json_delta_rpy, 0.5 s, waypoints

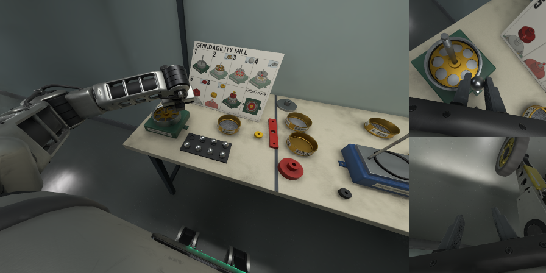R 94 -328 488, 18 11 -98, -50 87 0, 50. L 517 284 923, 47 35 -81, 61 -79 1, 24. Base. Camera 113 25 1272, 61 21 -76, 33 -94 0

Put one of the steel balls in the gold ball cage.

{"left": {"position": {"x": 27.2, "y": 38.6, "z": -14.6}, "rotation": {"roll": 0.1, "pitch": 1.3, "yaw": 17.5}, "grip": 0.15}}
